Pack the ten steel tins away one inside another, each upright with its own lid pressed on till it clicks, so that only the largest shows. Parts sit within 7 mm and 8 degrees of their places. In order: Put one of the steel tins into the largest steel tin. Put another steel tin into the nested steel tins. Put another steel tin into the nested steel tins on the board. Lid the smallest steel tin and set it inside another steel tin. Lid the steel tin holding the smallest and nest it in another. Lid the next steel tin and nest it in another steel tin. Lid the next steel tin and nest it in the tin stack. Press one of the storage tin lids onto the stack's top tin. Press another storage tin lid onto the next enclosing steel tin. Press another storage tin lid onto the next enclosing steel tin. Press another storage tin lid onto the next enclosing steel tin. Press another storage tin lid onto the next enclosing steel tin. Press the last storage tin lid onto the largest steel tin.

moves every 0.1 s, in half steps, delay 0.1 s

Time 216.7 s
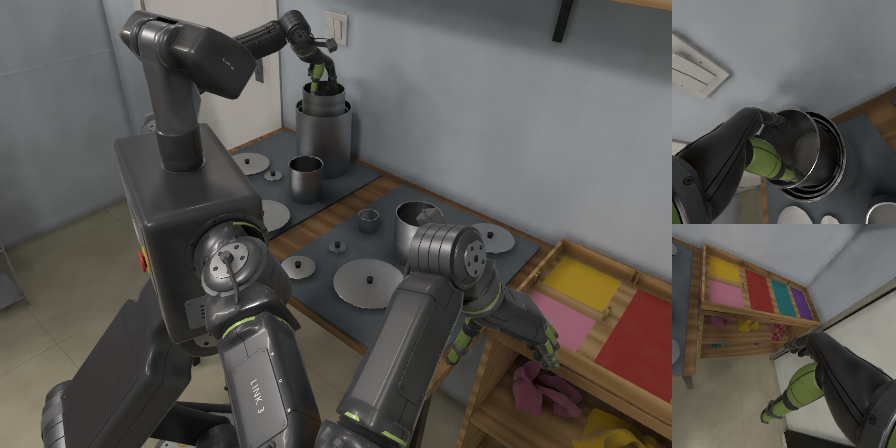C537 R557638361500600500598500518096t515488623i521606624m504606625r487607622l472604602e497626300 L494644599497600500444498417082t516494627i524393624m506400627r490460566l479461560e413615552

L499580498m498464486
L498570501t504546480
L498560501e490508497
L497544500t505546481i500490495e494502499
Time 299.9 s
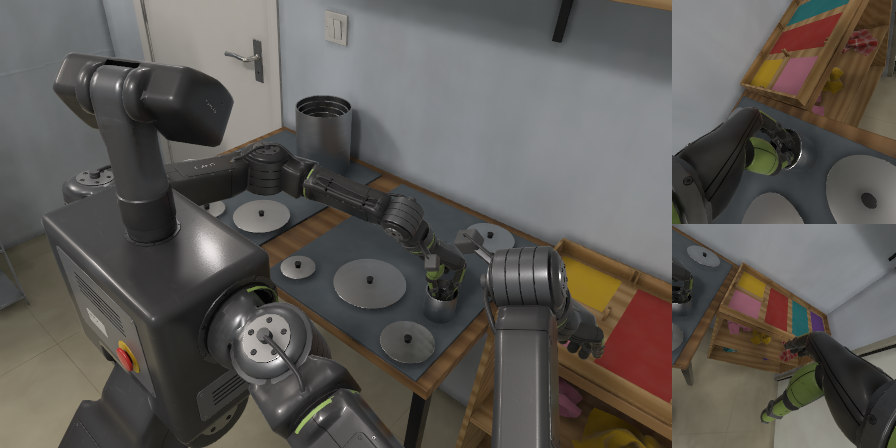C537 R571638360500600500587500550096t515488623i521606624m504606625r487607622l472604602e535626282 L560687442499600501404499473004t514463624i524447625m506439625r490457556l478458551e468631470

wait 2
L498500501t500491497i499502499m500505498
Lt500499500i500501500m500501500
L499500502t500502500i500498500m500498500
Lt500504500i500496500m500496500
L497498503i500496500m500496500
L499496502
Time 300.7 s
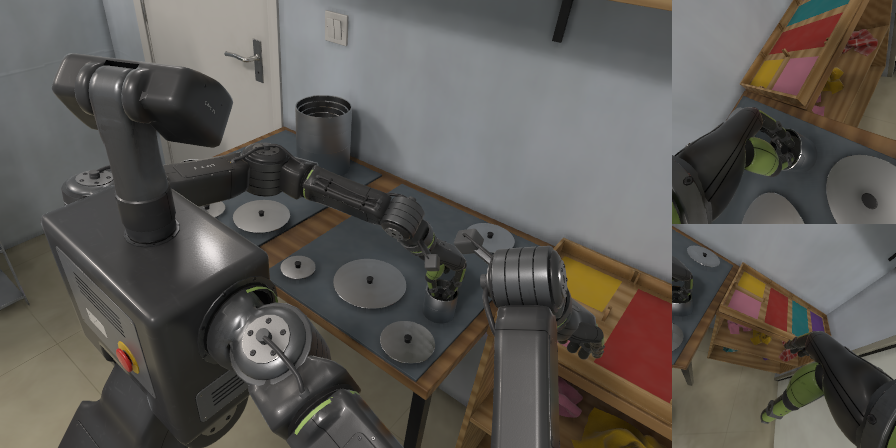C537 R571638360500600500587500550096t515488623i521606624m504606625r487607622l472604602e535626283 L560687442499600501404499473008t513465624i524445625m506438625r490457556l478458551e468631470

L499486502t500502500i500498500m500496500
L498478501t500502500i500498500
L498470501i500498500
L498466501t501501500i500497500m500503500r500502503l501502503
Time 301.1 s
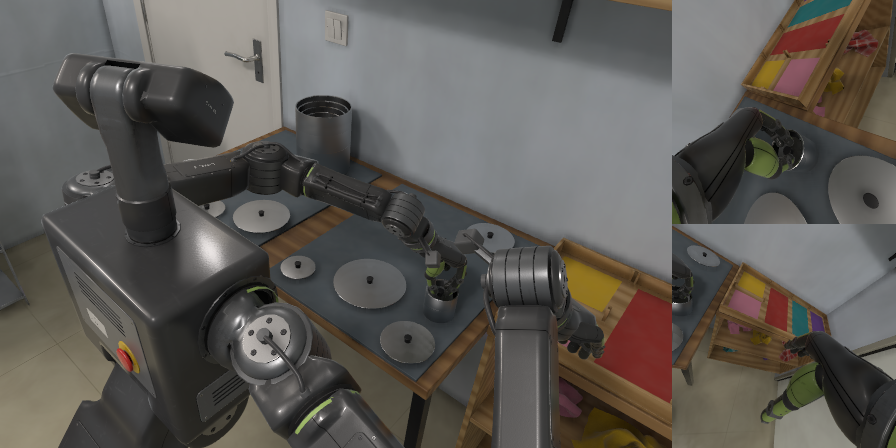C537 R572638360499600500587500550096t515488623i521606624m504606625r487607622l472604602e535626283 L560684443499600501404499473015t513468624i524442625m506434625r490457556l478458551e468629470

L498468499m500504500r500502506l500502505
L495474497t501500500i500498500r500502505l500501504
L496484499l500500502
Lr500500502l500500502
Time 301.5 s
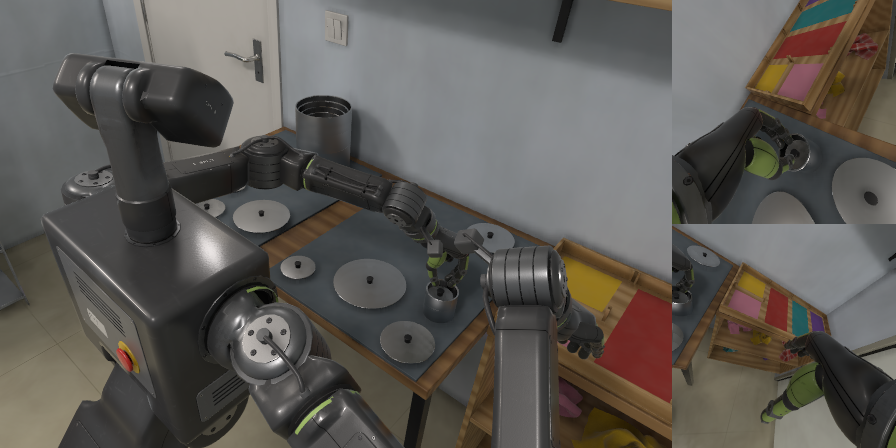C537 R571638360500600500587500550096t515488623i521606624m504606625r487607622l472604602e535626283 L560679443499600501404499473015t514468624i524439625m506437625r490460561l478460555e468627471

Lr500500502
L498498499r500500502
Lr500500502l501500502
Lr500500502
Lr500500502
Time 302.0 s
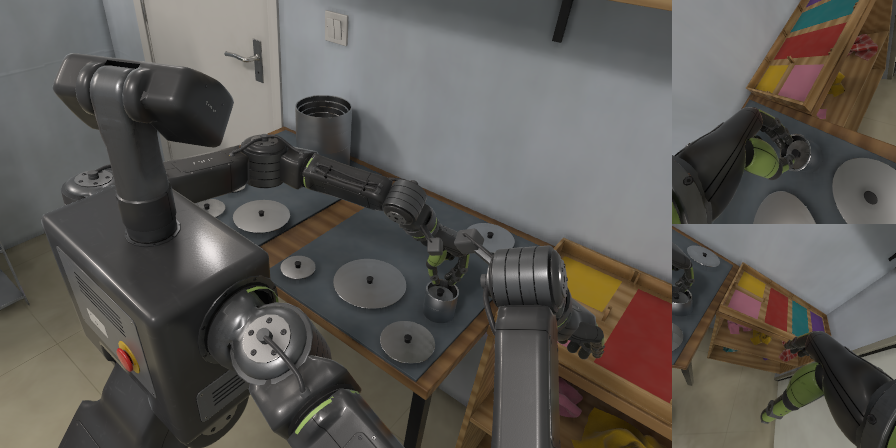C537 R571638360500600500587500550096t515488623i521606624m504606625r487607622l472604602e535626282 L560678443499600501404499473015t514468624i524438625m506438625r490460565l479460559e468627471

L498496499l500500501
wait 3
L496488499t501502500i500498500m500499500
L496476499
L496460501
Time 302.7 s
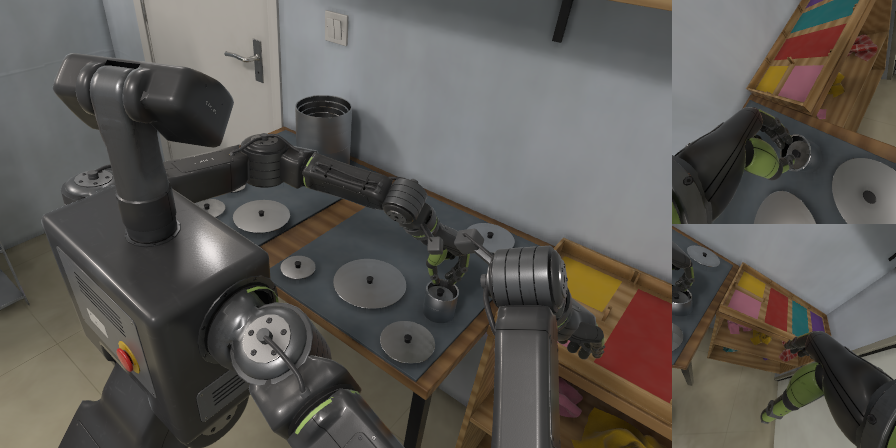C537 R571638360499600500587500550096t515488623i521606624m504606625r487607622l472604602e535626282 L560676442499600501404499473016t515469624i524438625m506437625r490460566l478461559e468627471

L494450502
L490448507
L481452516e487470514
L465462531
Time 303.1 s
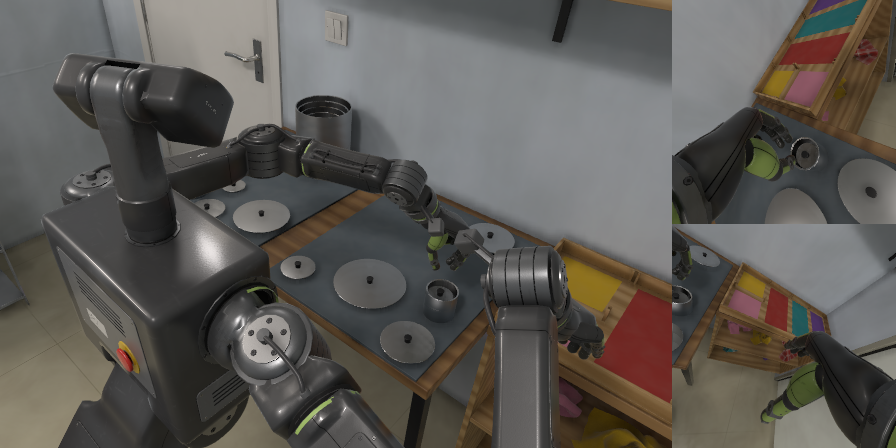C537 R571638360499600500587500550096t515488623i521606624m504606625r487607622l472604602e535626282 L559667443499600501404499473018t515470624i524437625m506437625r490460566l478461559e467622472

L449470547
L432472562498500501500
L424468571498500499500
L423472573e424486554
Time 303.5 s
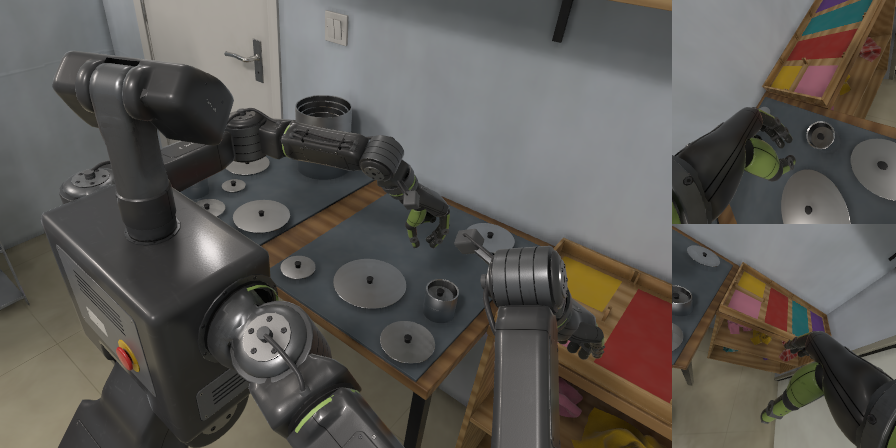C537 R571638360499600500587500550096t515488623i521606624m504606625r487607622l472604602e535626282 L547660454499600501404499473018t515470624i524437625m506437625r490460566l478461559e458619481

Re500504500 L426480570500498500500
L427486572500494500500
L424490577500494500500
L421504580498494501500
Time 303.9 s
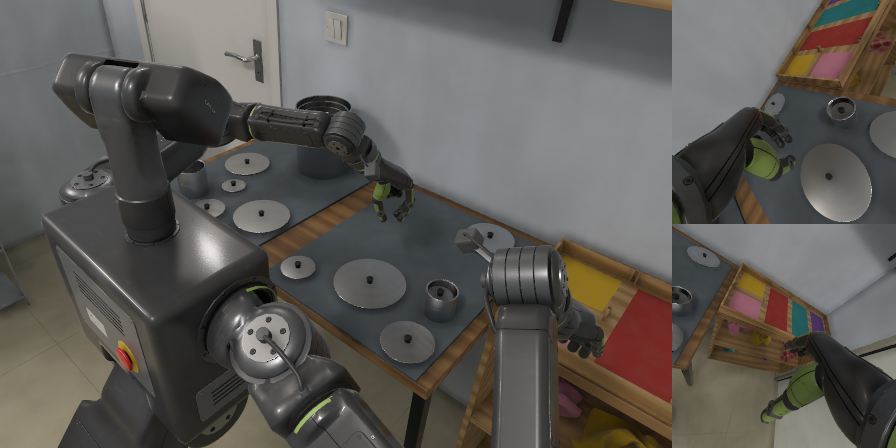C537 R571638360499600500587500550096t515488623i521606624m504606625r487607622l472604602e535626282 L532657470500600501404500470018t515470624i524437625m506437625r490460566l478461559e440616492

L422504578498494501500
L422506578500492500500
L423504580500492500500
L424506579500492500500
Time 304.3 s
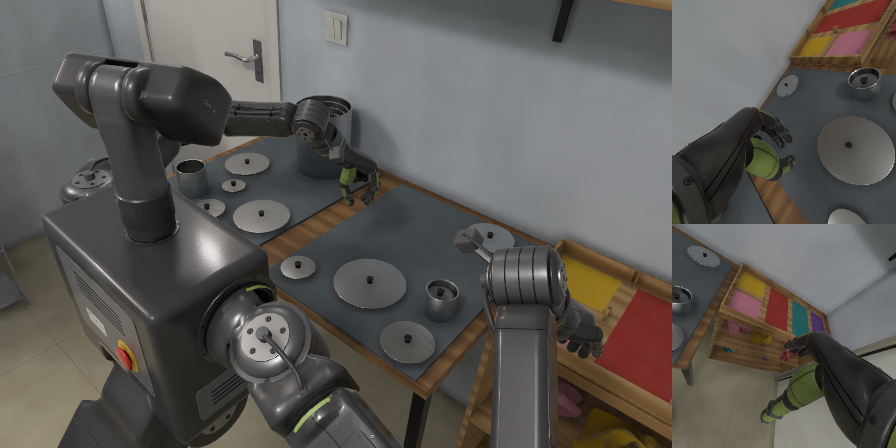C537 R571638360499600500587500550096t515488623i521606624m504606625r487607622l472604602e535626282 L515658487501600500406501466018t515470624i524437625m506437625r490460566l478461559e421619498

L426508577500492500500e421504507
L426510577501492502500e423502501
L424512577501492502500e422504497
L424512577500492500500e428504493
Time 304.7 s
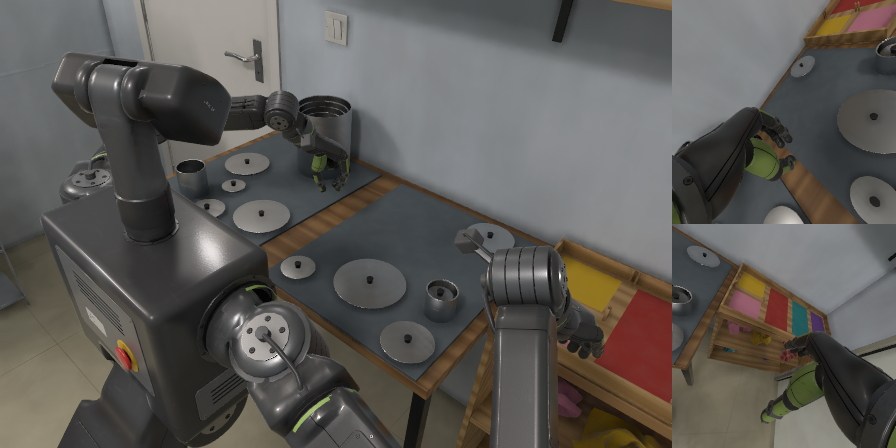C537 R571638360500600500587500550096t515488623i521606624m504606625r487607622l472604602e535626282 L499660503500600500408500460018t515470624i524437625m506437625r490460566l478461559e403621499

L423510575500490500500
L421508576500490500500
L419508574500492500500
L420508576500492500500
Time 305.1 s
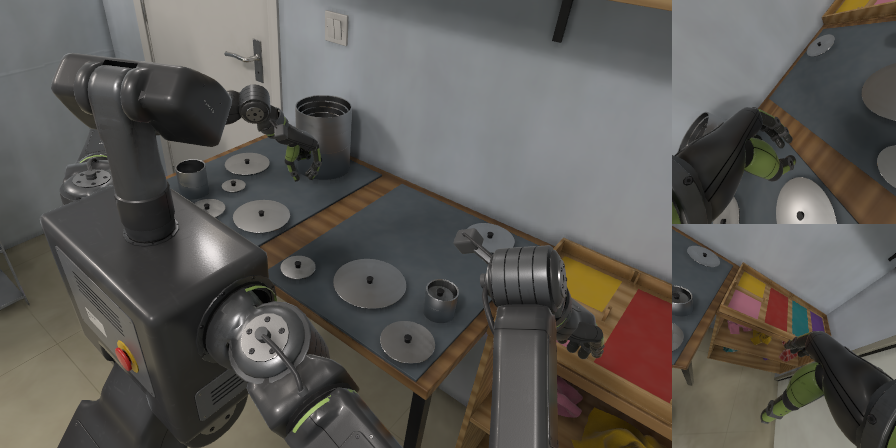C537 R571638360500600500587500550096t515488623i521606624m504606625r487607622l472604602e535626282 L483662520500600500411500454018t515470624i524437625m506437625r490460566l478461559e388622497

L422506578500492500500
L422506578500492500500
L422512578500492500500
L421516576500492500500
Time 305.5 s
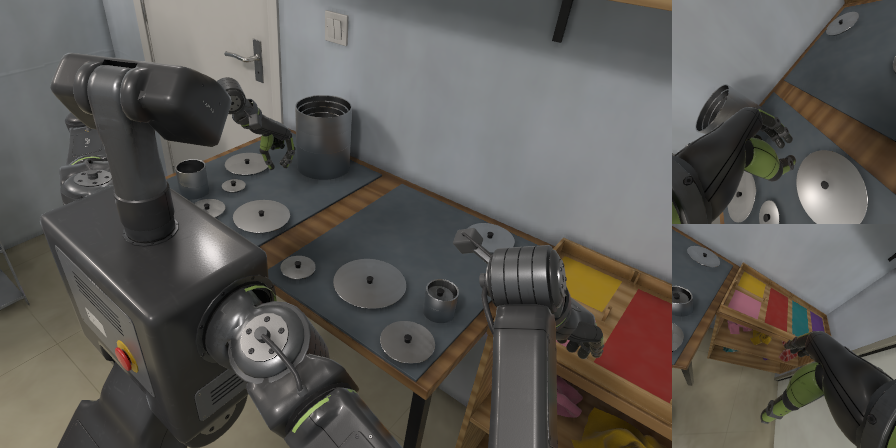C537 R571638360500600500587500550096t515488623i521606624m504606625r487607622l472604602e535626282 L466665536500600500414500449018t515470624i524437625m506437625r490460566l478461559e377623494

L421518576500492500500e474498489
L424526569500492500500e478500489
L426532564502494499500e483504492
L426538562501496502500e490506494
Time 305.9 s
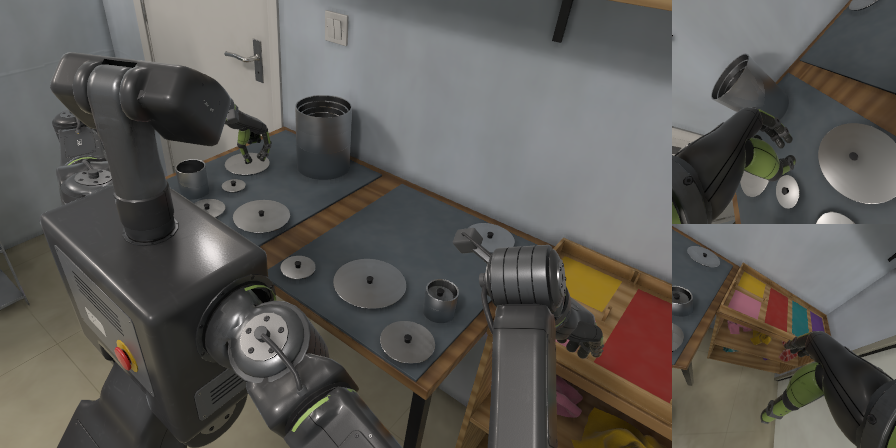C537 R571638360500600500587500550096t515488623i521606624m504606625r487607622l472604602e535626282 L449670552501600500417500444018t515470624i524437625m506437625r490460566l478461559e371624491

L425538565501496502500
L435538556
L445540542
L466544526
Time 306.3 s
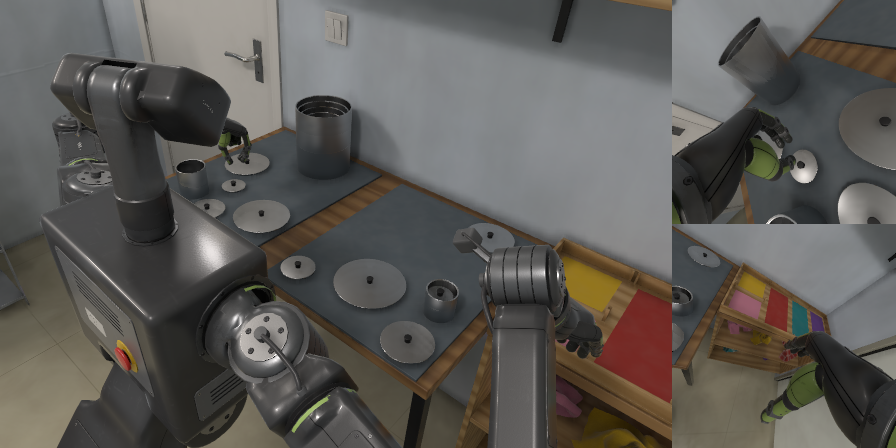C537 R571637360500600500587500550096t515488623i521606624m504606625r487607622l472604602e535626282 L434678564500600500418500443018t515470624i524437625m506437625r490460566l478461559e371625491

L483546513
L495542504
L501536502
L500522500
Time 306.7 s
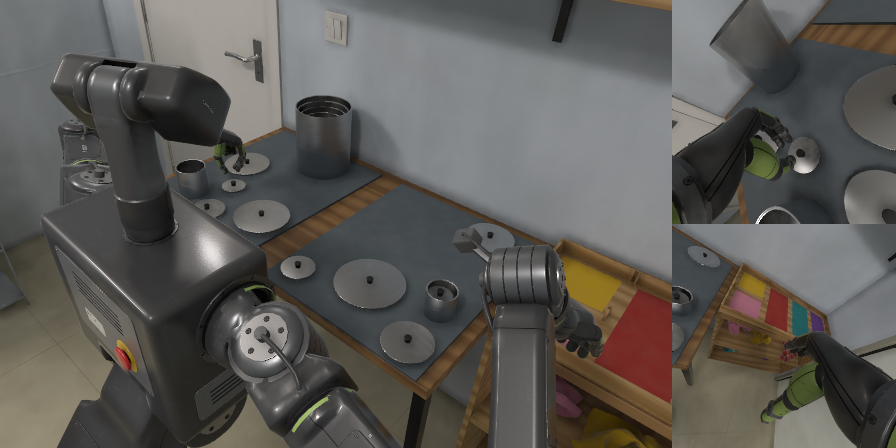C537 R571637360500600500587500550096t515488623i521606624m504606625r487607622l472604602e535626282 L431688567500600500418500443018t515470624i524437625m506437625r490460566l478461559e372629491

hold
hold
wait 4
L502498499
L504498499
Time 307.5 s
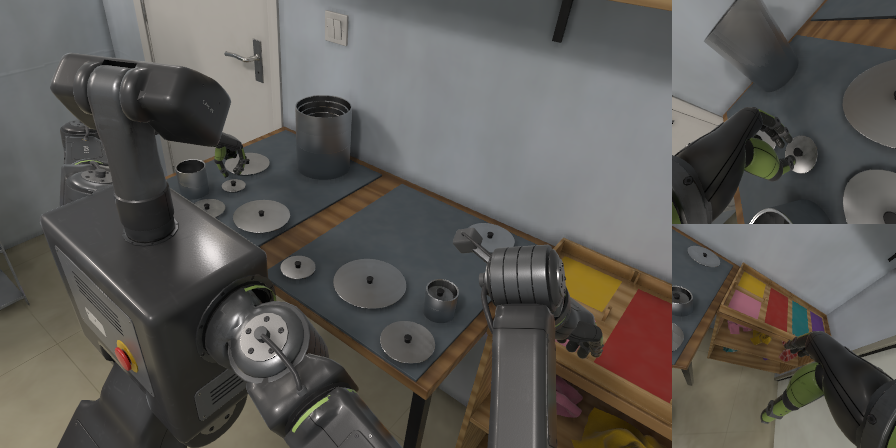C537 R571637360500600500587500550096t515488623i521606624m504606625r487607622l472604602e535626282 L431690567500600500418500443018t515470624i524437625m506437625r490460566l478461559e372630491

hold
hold
hold
L501510498
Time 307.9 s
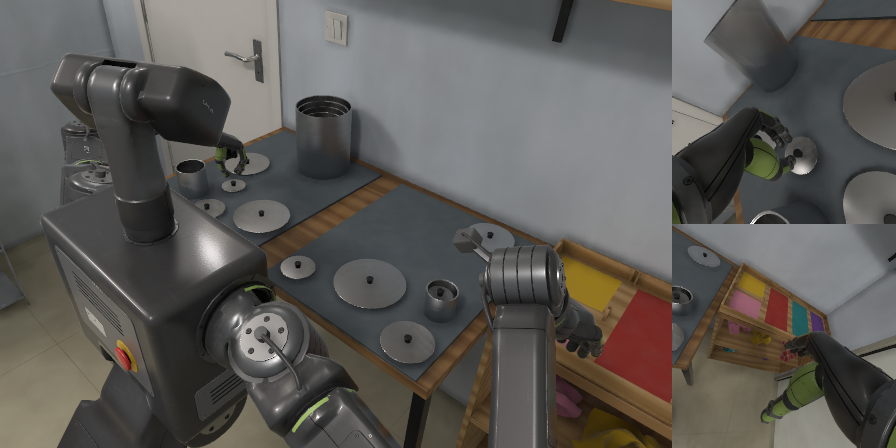C537 R571637360500600500587500550096t515488623i521606624m504606625r487607622l472604602e535626282 L431690567500600500418500443018t515470624i524437625m506437625r490460566l478461559e373630491

L503524495
L503530495
L503526497
L501520498
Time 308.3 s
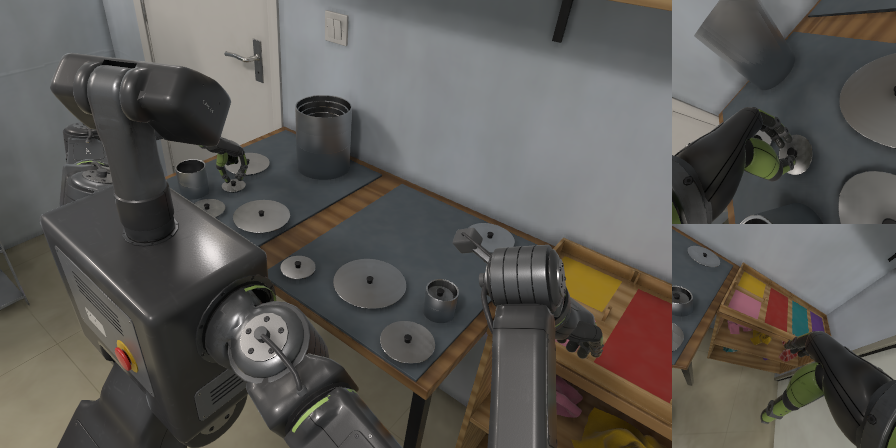C537 R571637360500600500587500550096t515488623i521606624m504606625r487607622l472604602e535626282 L432695566500600500418500443018t515470624i524437625m506437625r490460566l478461559e373631491

L501516498
L500510500
L500506500
L500508500500500500500
